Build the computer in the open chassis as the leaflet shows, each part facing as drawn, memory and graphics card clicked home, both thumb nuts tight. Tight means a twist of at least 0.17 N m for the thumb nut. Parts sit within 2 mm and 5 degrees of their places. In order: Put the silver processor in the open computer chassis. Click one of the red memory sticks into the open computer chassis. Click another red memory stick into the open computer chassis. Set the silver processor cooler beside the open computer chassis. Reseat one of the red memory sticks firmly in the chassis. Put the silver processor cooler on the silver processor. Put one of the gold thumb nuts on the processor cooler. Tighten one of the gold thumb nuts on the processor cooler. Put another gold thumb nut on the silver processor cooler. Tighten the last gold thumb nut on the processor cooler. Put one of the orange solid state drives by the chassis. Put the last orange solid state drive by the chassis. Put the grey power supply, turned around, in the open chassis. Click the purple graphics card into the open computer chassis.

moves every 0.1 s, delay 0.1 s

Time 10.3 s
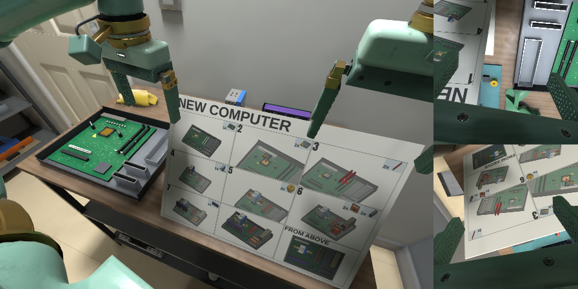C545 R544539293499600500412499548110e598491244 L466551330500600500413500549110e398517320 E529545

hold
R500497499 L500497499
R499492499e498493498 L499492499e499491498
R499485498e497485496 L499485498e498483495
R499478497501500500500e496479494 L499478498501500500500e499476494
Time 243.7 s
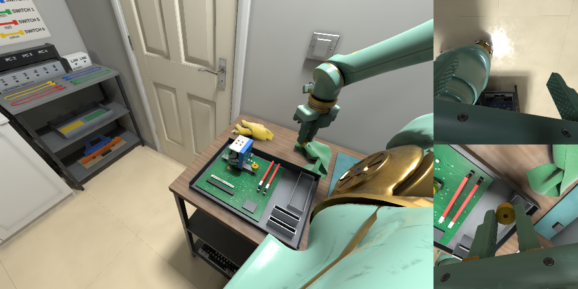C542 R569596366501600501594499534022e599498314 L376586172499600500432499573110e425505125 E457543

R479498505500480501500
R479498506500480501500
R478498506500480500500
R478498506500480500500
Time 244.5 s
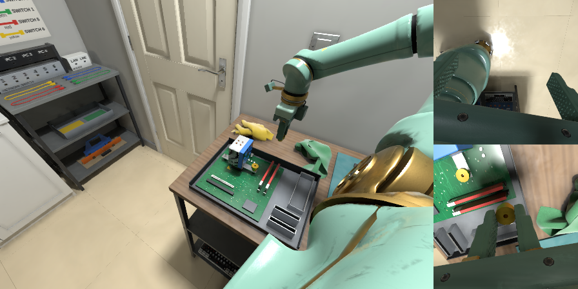C542 R551595371500600500559500581022e595504324 L377586172499600500432499573110e425505125 E457543

R478498506500480500500
R479497506500480500500
R479497506500480500500
R478498506500480500500
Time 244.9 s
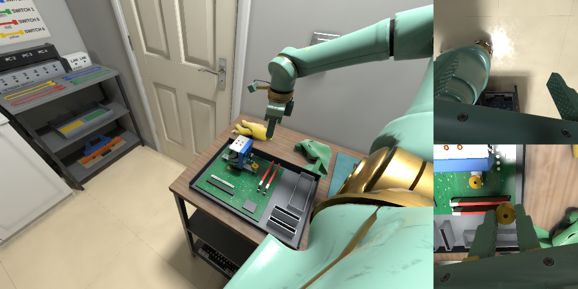C542 R542594373500600501533499594022e591508329 L377586172499600500432499573110e425505125 E457543

R479499505500480501500
R479498506500480501500
R479496506501480501500
R479496506501480500500
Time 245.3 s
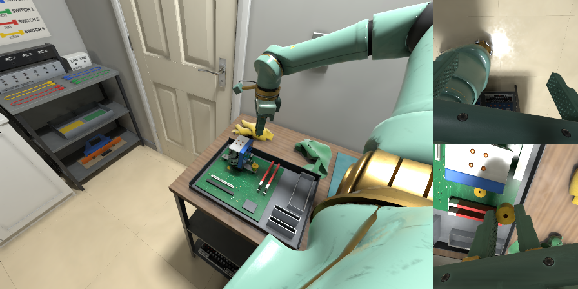C542 R533594376500600500504500600022e585509334 L377586172499600500432499573110e425505125 E457543

R478498506500480500500
R478499506500480500500
R479500505500480501500
R479500504500480501500
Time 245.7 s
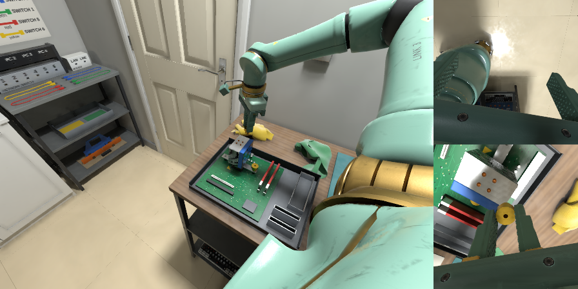C542 R524593378500600501475500597022e577507338 L377586172499600500432499573110e425505125 E457543

R480502502500480501500
R479504501500480500500
R479507501500480500500
R479509500500481501500
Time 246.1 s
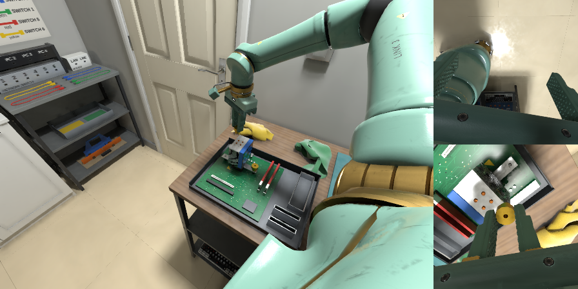C542 R515594379500600500448500585022e568506341 L377586172499600500432499573110e425505125 E457543

R481514499500481501500
R485520498501481501500
R493527498501484500500
R499532497500489500500
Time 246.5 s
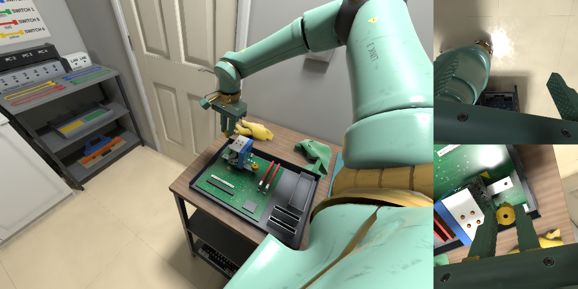C542 R507600378499600500426499567022e560508345 L377586172499600500432499573110e425505125 E457543

R502534498500492500500
R502533500500493501500
R501527500
R501520499500498500500
